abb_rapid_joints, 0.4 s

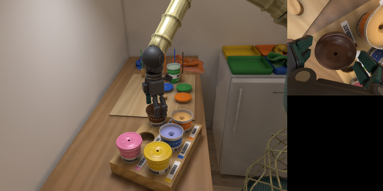R joints 124 4 44 97 -51 -50 36, 712 102 932, 0 0 -100, -47 88 0, 106. Torso joints 633. Camera 555 854 1438, 23 -84 -49, -97 -22 -8
MoveAbsJ [124.1,3.8,43.6,96.9,-50.7,-50.4,35.5], vmax, fine, tool0;
g_MoveTo 105.8;
Set_torso [633.2];

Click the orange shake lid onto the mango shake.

MoveAbsJ [127.2,6.9,44.6,99.5,-50.2,-52.5,33.9], vmax, fine, tool0;
Set_torso [634.2];
